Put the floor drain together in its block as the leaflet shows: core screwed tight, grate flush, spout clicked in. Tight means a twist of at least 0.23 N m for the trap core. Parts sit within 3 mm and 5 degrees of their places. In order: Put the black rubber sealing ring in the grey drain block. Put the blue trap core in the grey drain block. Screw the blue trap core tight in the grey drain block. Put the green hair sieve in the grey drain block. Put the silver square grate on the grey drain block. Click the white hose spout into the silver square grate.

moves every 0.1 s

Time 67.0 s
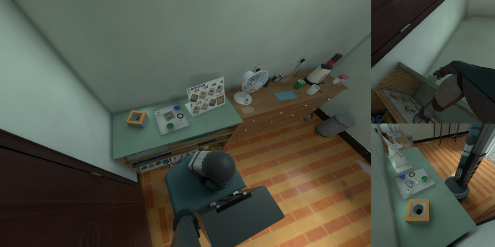C558 R462782310426554539458416535096t515488623i521606624m504606625e495692295

hold
Rm500498500
Ri498500500m500481499
Ri496500500m500456485
Ri495500500m501444462
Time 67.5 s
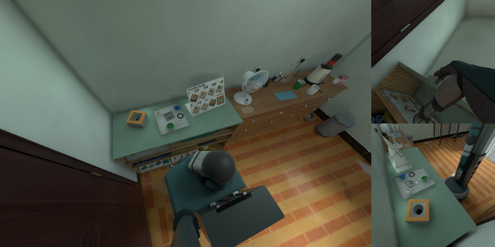C558 R462782310426554539458416535087t515488623i519605624m504574618e495692295

Rm502457456
Ri498500500m502480467
Rm501495486
Rm501498493
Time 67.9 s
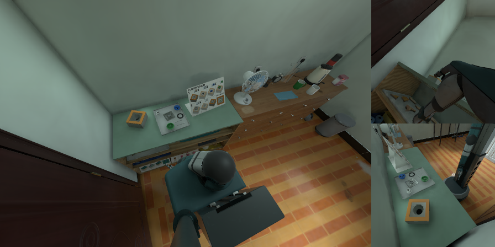C558 R462782310426554539458416535071t515488623i516605624m506543579e495692295

Rt500501500i499499500m500500495
R500499503499501499500t500511501i499489501
R500498507499502497500t500514501
R500496514498505494500t500508501
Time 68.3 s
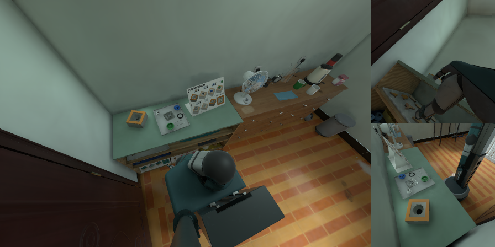C558 R462781312428557541456418537055t515499624i515595625m506543574e493691297

R501492521496507491500t500506500i500495500
R502487530495510490500t500505501i500493501
R504481538495512490500t500512501i501487501m500500497
R506478543494513490500t500501500i500499500m500501500
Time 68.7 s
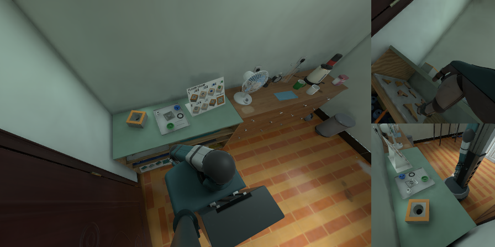C558 R463777323442568545451427548046t515505625i515588626m506543574e484680311

R508476545494514491500m500500501
R511475545495513493500i500506499
R512473545496513494500i500503500
R513471546496512495500
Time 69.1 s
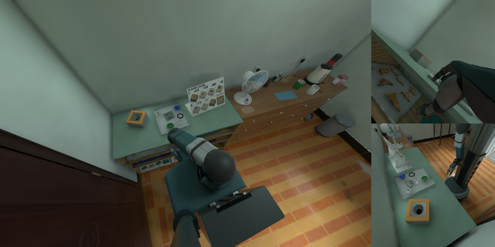C558 R468765344460578548455438564049t515503625i515591625m506543574e482663330

R512471546496511496500
R512471545497510496500
R512471545497510497500
R513471544497509498500
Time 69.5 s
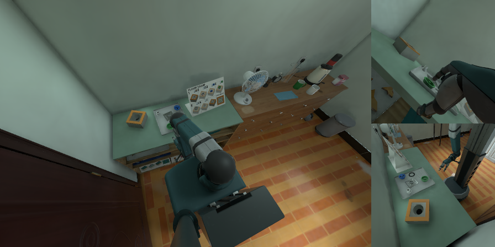C558 R473752363472582549462443573049t515503625i515591626m506543575e486645345

R514471545497509498500
R515471545497508497500
R516470544497508498500
R517470543498508498500
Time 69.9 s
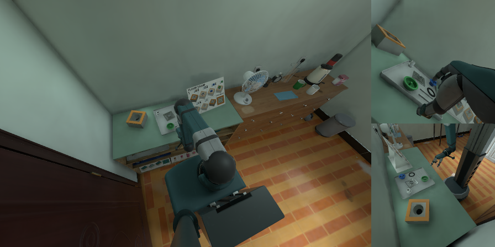C558 R480740381480585548470448580049t515503625i515591626m506543575e493627354

R517469543498507498500
R516469542498506499500
R515469542498506499500
R515470542498506499500
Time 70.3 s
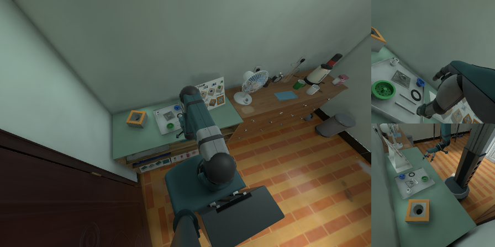C558 R486727399486587547477451584049t515503625i515591626m506543575e501609357

R516470542499505499500
R515471538499505499500
R513474534499504499500
R510479526499503500500
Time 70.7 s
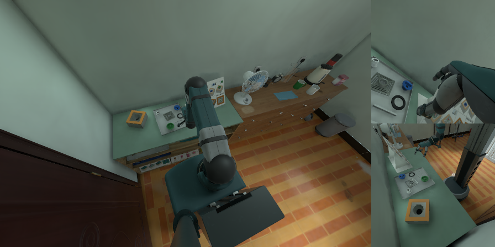C558 R492716414490588547482452586049t515503625i515591626m506543575e507596357

R507485517499502500500
R504492509
hold
hold
hold
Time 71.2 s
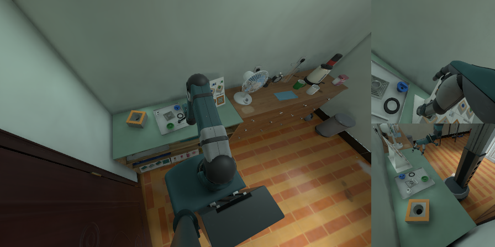C558 R493713418491588546483453587049t515503625i515591626m506543575e509593356

B505500500
B517500500
R500500501500500500500 B533500500
R499502504 B546500500
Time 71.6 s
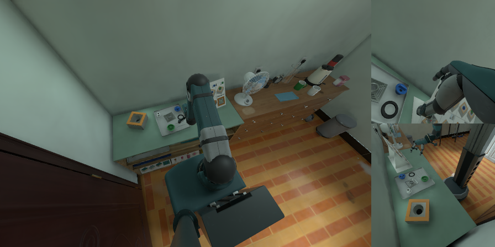C558 R493712418491588546483453586049t515503625i515591626m506543575e509593358

B553500500
B554500500
B549500500
B539500500
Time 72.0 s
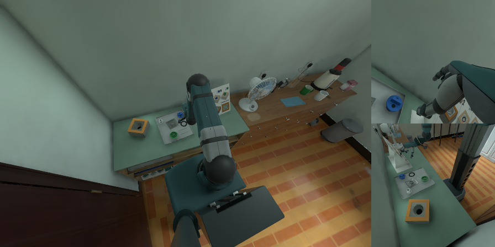C558 R493713418491588546483453587049t515503625i515591626m506543575e510593356

B523500500
hold
hold
hold
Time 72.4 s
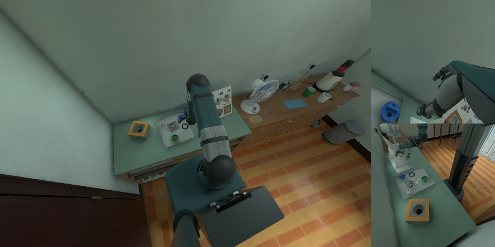C558 R493713418491588546483453587049t515503625i515591626m506543575e509593357

hold
hold
hold
hold
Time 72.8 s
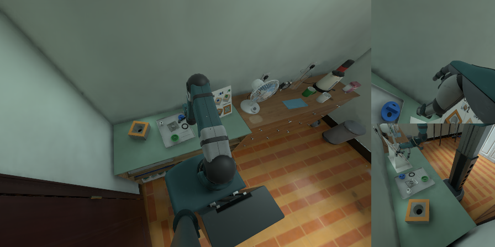C558 R493713417491588546483453587049t515503625i515591626m506543575e510593356

hold
hold
hold
R500503500
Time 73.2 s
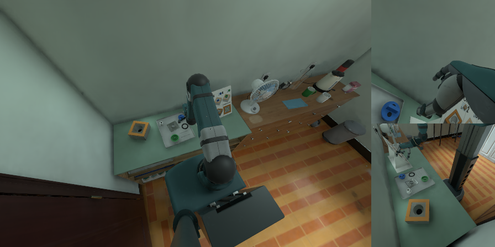C558 R493713418491588546483453587049t515503625i515591626m506543575e509593356

R500508500e500509500
R500515500e500515500
R500521500e500521500
R500526500e500526501
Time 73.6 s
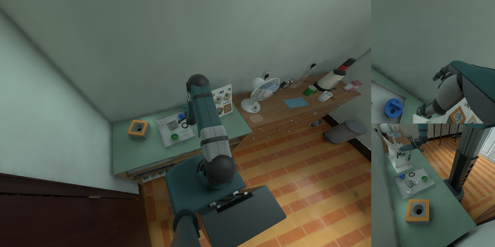C558 R493714418491588546483453587049t515503625i515591626m506543575e509595357

R500526500e500526501
R500522500e500522500
R500520500e500520500
R500519500e500519500
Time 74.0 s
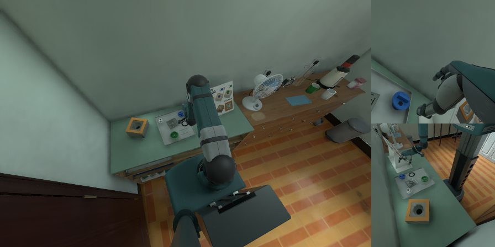C558 R493715418491588546483453587049t515503625i515591626m506543575e509594357

R500519500e500519500
R500520500e500520500
R500519500e500519500
R500517500e500517500
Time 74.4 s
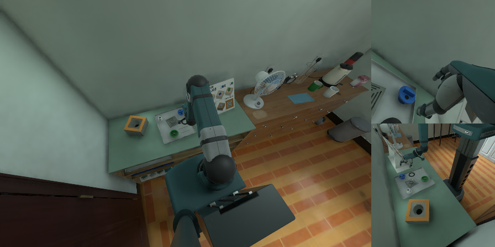C558 R493715418491588546483453587049t515503625i515591626m506543575e509595357

R500517500e500517500
R501517500e500518500
R500518500e500518500
R500517500e500517500
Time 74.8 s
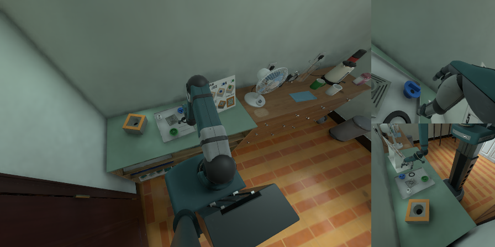C558 R493715418491588546483453587049t515503625i515591626m506543575e509596357

R500516500e500517500
R500513500e500513499
R500507500e501508498
R500502500
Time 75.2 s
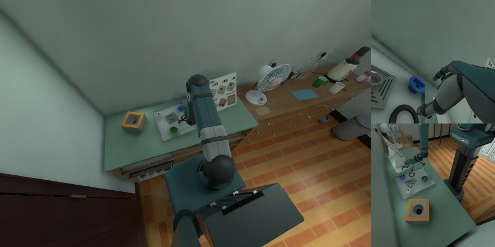C558 R493713418491588546483453587049t515503625i515591626m506543575e509593356

hold
hold
hold
R499506500
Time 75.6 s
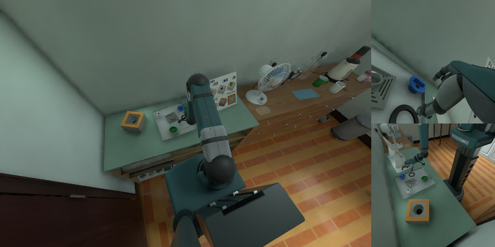C558 R493713418491588546483453587049t515503625i515591626m506543575e509592356

R499513500
R499519499
R499521499
R499517496
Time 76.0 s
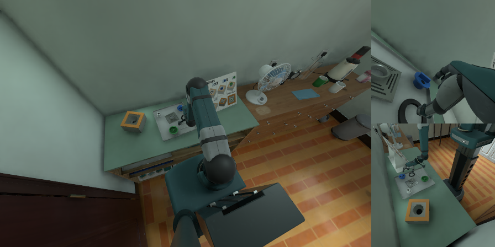C558 R493719417491588546483453587049t515503625i515591626m506543575e509599358

R499510494
R499504496500500500500
hold
R500500500
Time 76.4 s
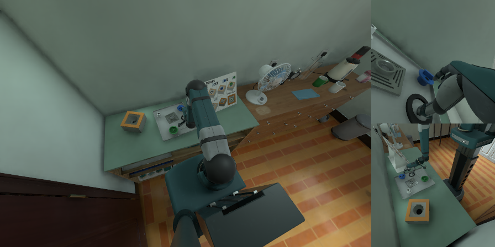C558 R493722416490588546482453587049t515503625i515591626m506543575e508602358

hold
hold
R500500498
R500500496
R500499494
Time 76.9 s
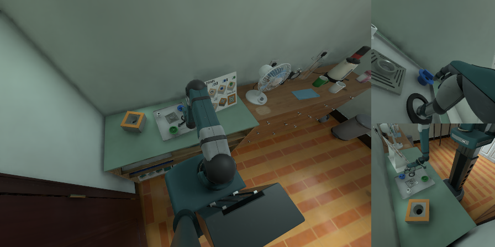C558 R493722415490588546482453586049t515503625i515591626m506543575e508601358

R501499494
R501500494
R500501494
R500501495
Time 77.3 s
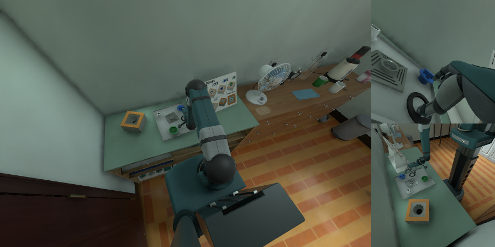C558 R493722412490588546482453586049t515503625i515591626m506543575e508601358

R500500495500500500500
R501500495
R501500494
R500500494
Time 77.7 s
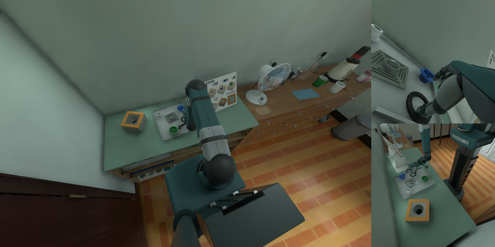C558 R493722410490588546482453586049t515503625i515591626m506543575e508601358

R500500494
hold
hold
hold
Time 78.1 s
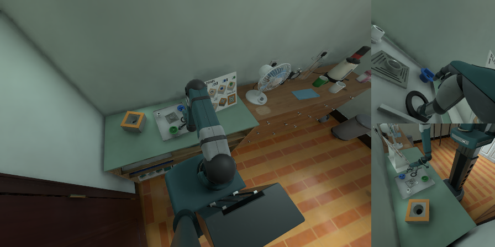C558 R493722409490588546482453586049t515503625i515591626m506543575e508601358

R500496500499500499500t500504496i500493491
R500492501496500499500t501510489i500489484
R500492503492500498500t500512483i501489483
R500496504488500497500t500509485i501491489
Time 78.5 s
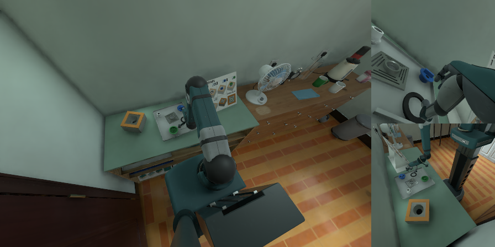C558 R493720409492592539481461590031t516515612i516578609m506543575e508596357

R500500506485500497500t500509491i501490496
R500502506483500496500t501509497i501490500
R501505506482500496500i501495500
R501507505483500497500t501507500i501495500
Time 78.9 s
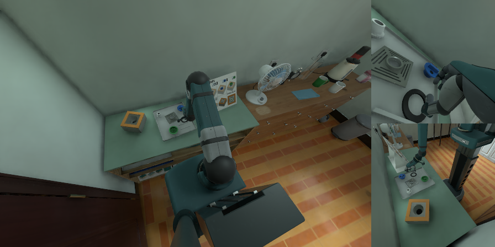C558 R494722411497599515480484597017t517524607i517569608m506543575e509589355

R501511505486501497500t500501499i501495498m500500499
R501515503489500498500t500498500i500498500m500500499
R501516502493500498500t500501500m500501500
R500514501496500499500t500501500i500499500m500500501
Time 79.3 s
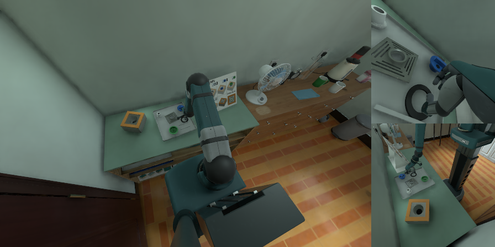C558 R494728412500600501480499598015t517525607i517566608m506544574e509591356

R500509500t501509497i502491496m500500498
Rt500502500i499500500m500499500
Ri499502501
Rm500500501
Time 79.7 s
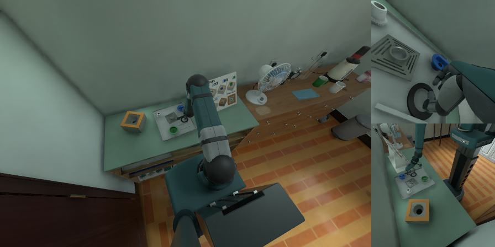C558 R494730411500600500480500598010t517529606i518565607m506543574e509593357

R500499500
R498496500
R496493500500499500500
R495498500
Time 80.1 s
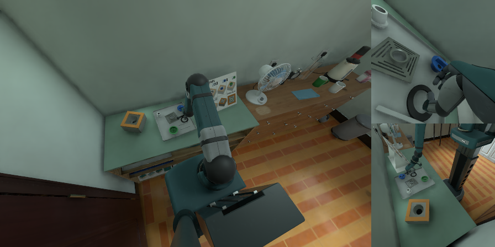C558 R493728411500600500479500598012t517528606i517566608m506543574e509592356

R496506500
R498507500
hold
hold
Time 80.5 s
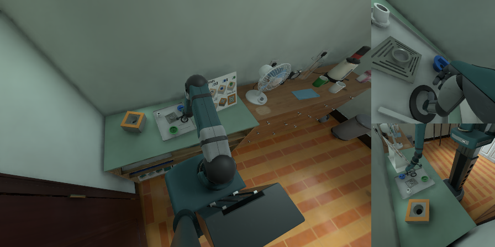C558 R492730411500600500479500598012t517528606i517566608m506543574e508594356

hold
hold
R501502500
R501503500
R501504500
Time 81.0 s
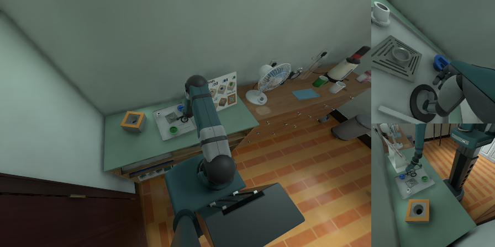C558 R492730411500600500479500598012t517528606i517566608m506543574e508594357

R501503500
R501504500
R500504500
R500504500
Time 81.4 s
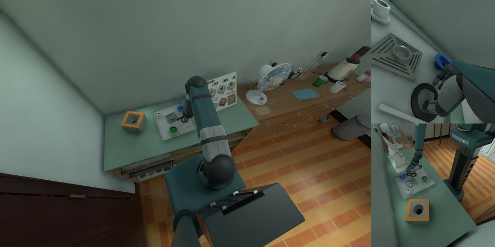C558 R493732411500600500479500598012t517528606i517566608m506543574e508596357

R499504500
R499504500
R500500500
Ri500501501
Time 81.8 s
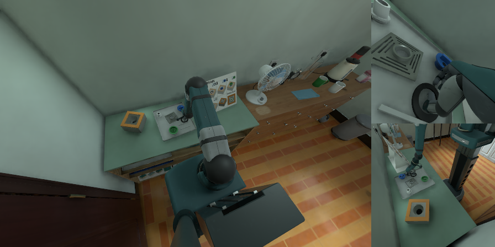C558 R492733412500600500479500598011t517528606i517566607m506543574e508597357

hold
hold
hold
hold
Rt501505500i500496500
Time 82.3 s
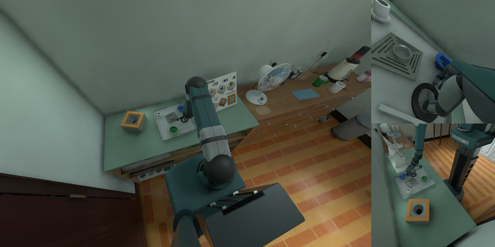C558 R492733412500600500479500598012t517528606i518566607m506543574e508596357

R500500499i500495500
hold
R500500500i501495500
Rt500501500i501495500
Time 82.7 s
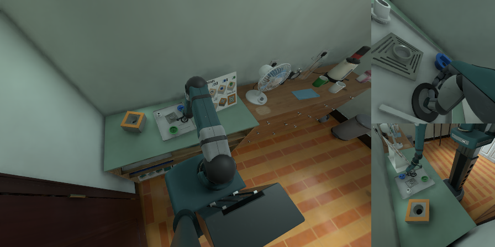C558 R492733411500600500479500598004t518533606i518561608m506543574e508596357

Rt500501500i500500501
Rt500502500i500501500
Rt500503500
Rt500503500
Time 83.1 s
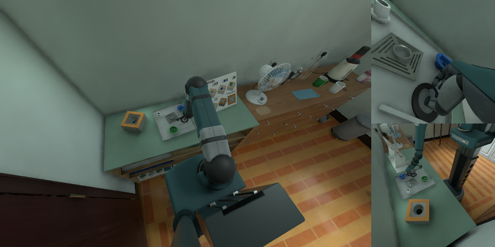C558 R492733411500600500479500598002t518535607i518561608m506543574e508596357

Rt500503500
Rt500503500
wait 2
R500501500t500498499i500498499
Rt500500498i500496498m500500497
hold
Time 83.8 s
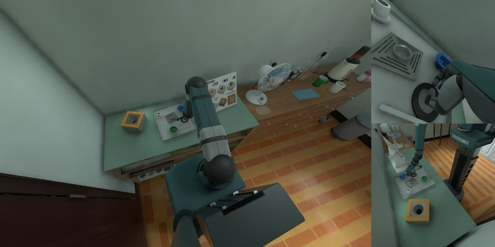C558 R492733411500600500479500598000t518537606i518561607m506543573e508596357

Rm500500497
R501501499m500500497
Rm500500497
Rm500500497
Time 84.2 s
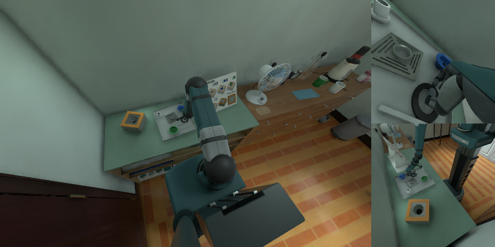C558 R492733412500600500479500598000t518537605i518560607m506543569e508596357

Rm500500497
Rm500500497
hold
Rm500501498
hold
R500502499
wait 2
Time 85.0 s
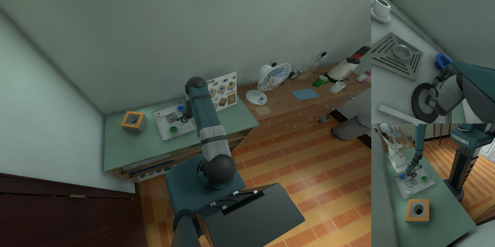C558 R492733412500600501479499598000t518537605i518560607m506544565e508597357

R501499499
R501496499499500500500
R501493500
R500492500
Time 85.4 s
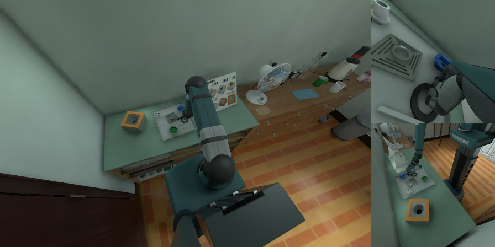C558 R493732411500600500479500598000t518537605i518560607m506544565e508595357

R500490500
R500489500
R500488500
R500488500t500501500i500499500
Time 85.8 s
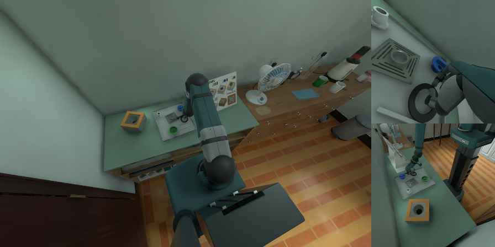C558 R493727411500600500479500598000t518536606i518559607m506544565e508591356

R500490501m500500502
R500494501
R500496501m500500503
hold
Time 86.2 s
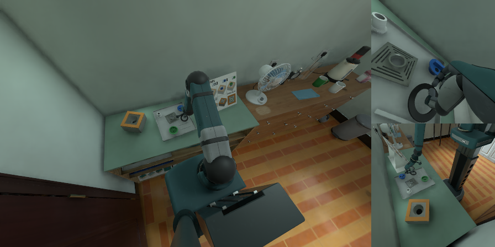C558 R492724412500600500479500598000t518536606i518559607m506544566e508588355

hold
hold
R494497499501499500500
R487494497501497500500
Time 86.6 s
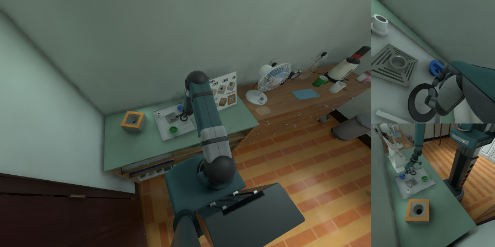C558 R491723411500600501478499598000t518536606i518559607m506544568e508588355

R478491496502495500500
R470489495503494501500
R461485494504493502500
R455482493505491502500
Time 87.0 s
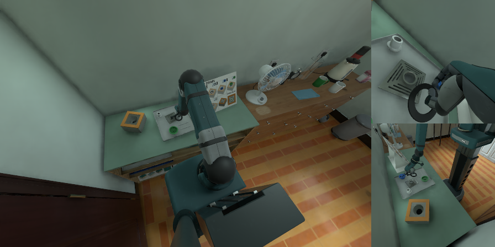C558 R477718409498600505469494595000t518536606i518559607m506544568e502585352

R451483492505490502500
R449485493505490502500
R448486493505490503500
R447486493505490503500
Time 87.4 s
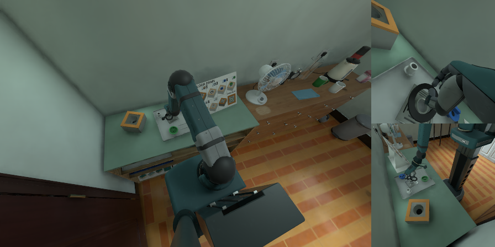C558 R456711407494599512456486589000t518536606i518559607m506544568e492582347

R446487493505491503500
R446488493505491504500
R447486491505491504500
R447484490505491504500
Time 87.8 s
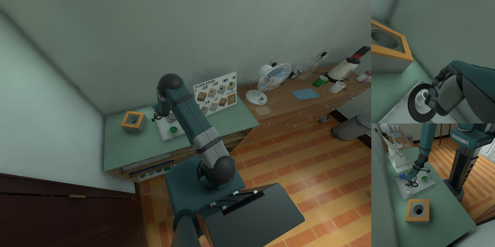C558 R434705404488597518445478581000t518536606i518559607m506544568e482582341

R447485491505492504500
R447488492504492504500
R447490493504492504500
R447490493505492504500
